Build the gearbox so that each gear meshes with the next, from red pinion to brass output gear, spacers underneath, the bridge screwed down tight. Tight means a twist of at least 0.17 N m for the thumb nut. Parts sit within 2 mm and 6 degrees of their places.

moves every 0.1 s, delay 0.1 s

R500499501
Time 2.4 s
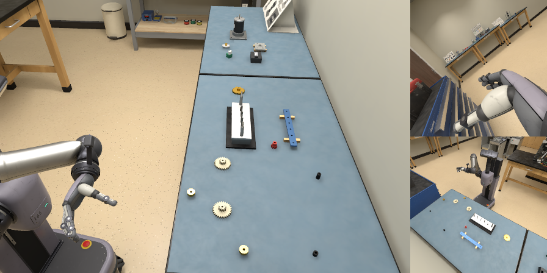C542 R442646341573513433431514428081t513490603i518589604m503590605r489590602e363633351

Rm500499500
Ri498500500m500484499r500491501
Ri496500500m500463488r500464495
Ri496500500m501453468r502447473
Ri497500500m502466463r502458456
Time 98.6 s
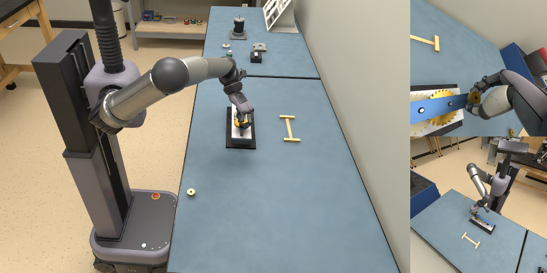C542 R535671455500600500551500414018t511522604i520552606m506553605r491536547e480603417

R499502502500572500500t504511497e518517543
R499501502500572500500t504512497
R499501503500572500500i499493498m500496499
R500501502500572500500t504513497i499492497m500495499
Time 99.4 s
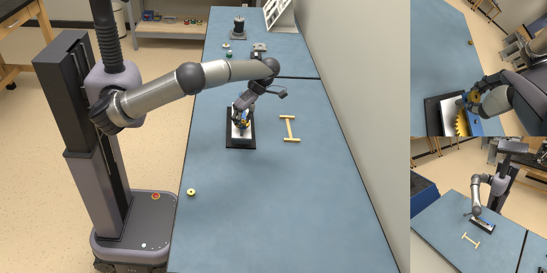C542 R534672455501600500409501458018t513523604i520553606m505554605r491536547e491616433

R501502501501573500500e500517444
R501502501501573501500t502510497e493518434
R501501501501573501500e486521428
R501501501501573500500e478517429
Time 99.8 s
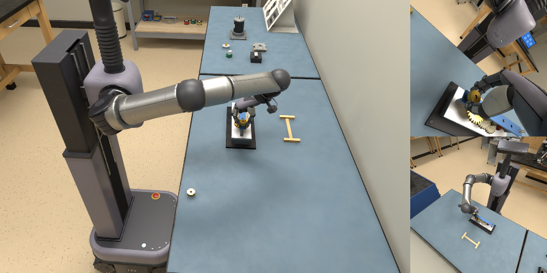C542 R534672455501600499408502539018t513523604i520553606m505554605r491536547e491621417

R501500501501569500500t502511497
R500499501502550500500t502512497i498490497
R500499501m500495498
hold
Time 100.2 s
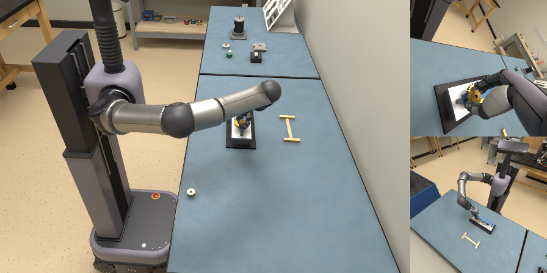C542 R534672455500600499461502592017t513523604i520553606m505553606r491536547e484624397

hold
hold
hold
R500499501t501506499i499495499m500498499
R500498501500497500500t500501500i500499500m500499500
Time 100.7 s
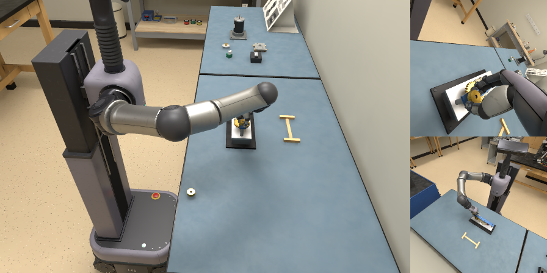C542 R534672455500600500469500595017t513523604i520553606m505553605r491536547e482624395

R500497501500479500500t500499500i500501500m500501500
R500498501499459500500t500497500i500502500m500503500
R500499501500443500500t500496500i500503500m500504500
R499499501500437500500t500495500i499507499m500506499r500499502
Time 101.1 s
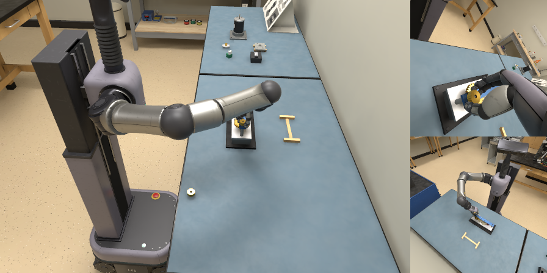C542 R534671455501600500451501587022t513521604i521556606m505556606r491536547e485625399

R499499501500435501500t500498500r500498505
R499499502499435501500i499504499r500498506e515499554
R498499503499437501500i500501500m500501500r500499505e506481556
R498498502499439500500i500499500r500500504e498469553
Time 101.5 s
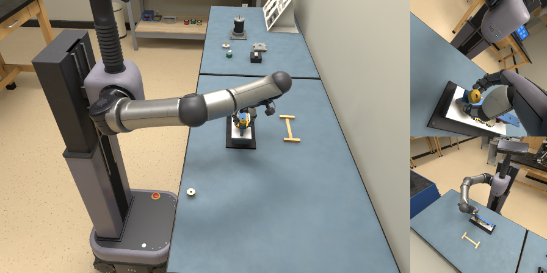C542 R535672455500600500405500531031t513518604i520562605m505561605r491534551e493628416

R499497501499440500500t499500500e492469544
R499497499499438500500
R499498500499436500500e489476517
R500499500500435500500e485472510
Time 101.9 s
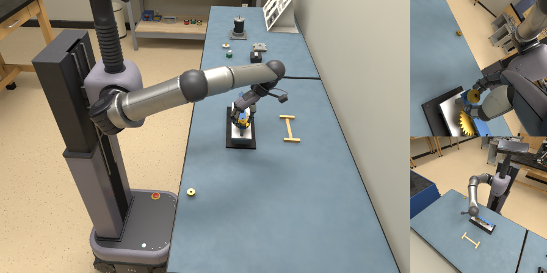C542 R534671455500600500408500461031t513518604i520562605m505562605r491534555e492618431

R499499501500434500500e480466506
R499499500499434501500e477464500
R498499500499434501500
R499499500499434501500
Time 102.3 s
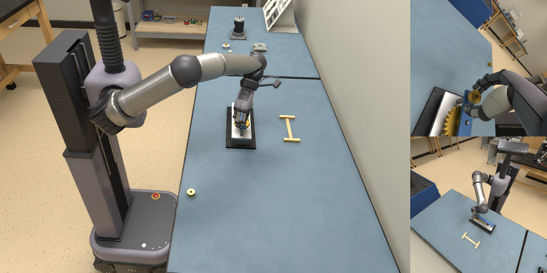C542 R535671455501600500461500408031t512518604i520561605m505562605r491534555e486608433

R499499500500434500500
R499499501500434500500
R499499501500435500500
R499499501500435500500
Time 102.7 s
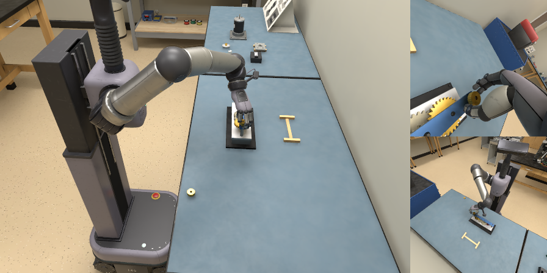C542 R535671455500600500536500407031t512518604i520561605m505562605r491534555e479600424

R499499501500435500500
R499499501500434500500
R498499501500434500500
R499499501500435500500t500501500i500498500m500499500
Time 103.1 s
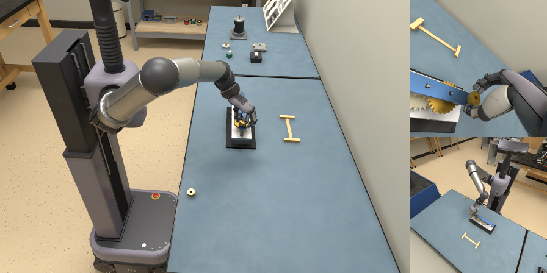C542 R535671455500600500591500458031t512518604i520561605m505562605r491534555e473600406

R499499501500450499500t500504500i500495500m500495500
R500499500500471499500
Rt500504500i500495500m500495500
Rt500503500i500496500m500495500
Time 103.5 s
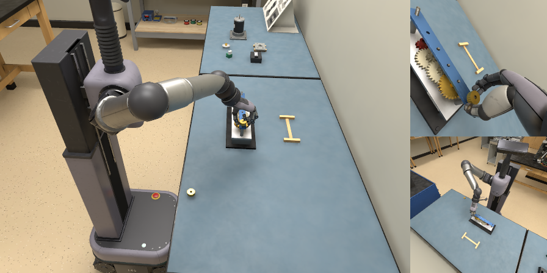C542 R534671455500600500598500518025t512521604i520557605m505558605r491534555e468607392

R500500501500516500500t500499500i500499500m499500500
R500500501500539500500t501504499i500499499m500499499
R500500501500559500500t501509498i500496499m500497499r500500498
R500499502500568499500t501512497i499494498m500496498
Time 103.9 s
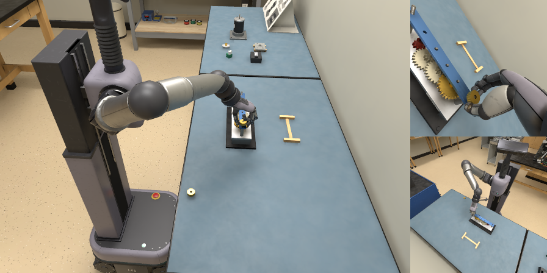C542 R534671455500600500600500504021t512521604i520555605m505555605r491534555e469605395

R500498501499572499500i499495499r500500498
R500498501499572499500t503512497i499495498m500495498r500500498
R500498501499572499500i499495499r500500498
R500499501499572499500r500500498
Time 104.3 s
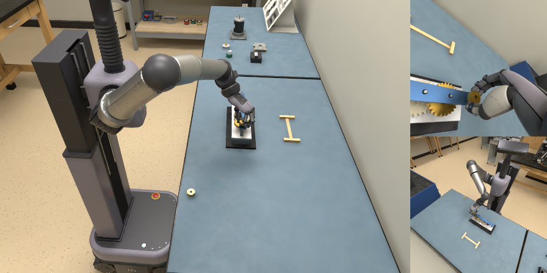C542 R534671455500600501572501431018t511523604i520554605m505554604r491534553e475599414

R500499501499573500500r500500498
R500499501500573500500
R500499502500572500500r500501498
R500499502500572500500
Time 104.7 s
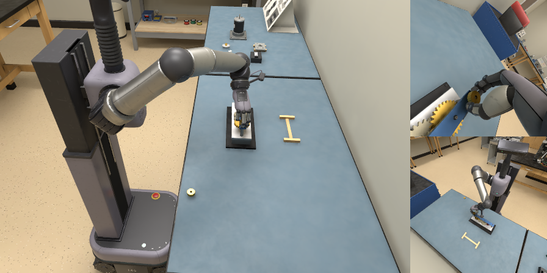C542 R534671455500600500497500400018t511523604i520553605m505554604r491534550e483604430

R500498502500572500500
R500499501500572500500t504511497i499494498m500494498r500501498
R500499501500572500500
R500499501500572500500
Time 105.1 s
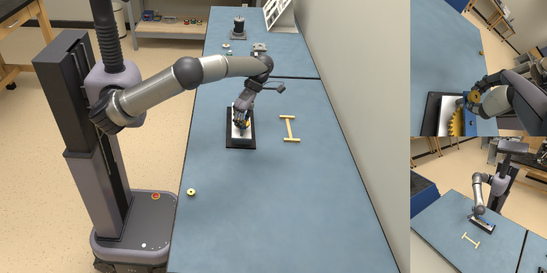C542 R534671455501600500424501436018t512524604i520555605m505555605r491535548e489613434

R500499501501572500500e507518463
R500499501501572501500e502518447
R500499500501573501500e496519434
R500499500501573501500e488518429
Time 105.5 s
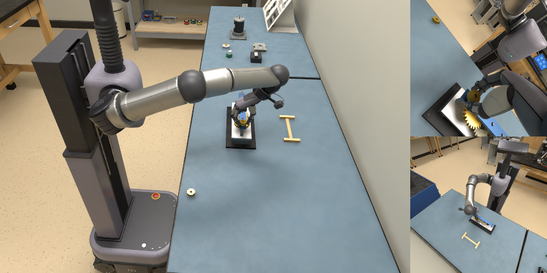C542 R534672455501600499401501513018t514524604i520555605m506554605r491536547e492619425

R499499500501572500500e480519426
R499498501501572500500e472513431
R500498501502556500500
R500498501502533500500
